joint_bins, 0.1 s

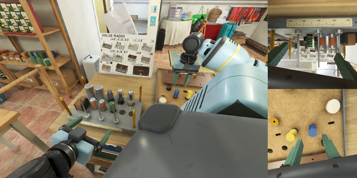R joints -46 62 87 116 88 -105 63, 235 -601 966, 0 0 -100, 91 42 0, 46. L joints 108 14 -98 117 -156 40 -129, 411 -169 955, 33 -83 -45, 94 26 20, 110. Torso joints 406. Base. Head -55 40. Camera 162 -70 1321, 44 -63 -64, -82 -57 0

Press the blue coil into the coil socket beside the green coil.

128 128 128 128 128 128 128 106 128 128 128 128 128 128 128 255 128 128 128 128 128 128
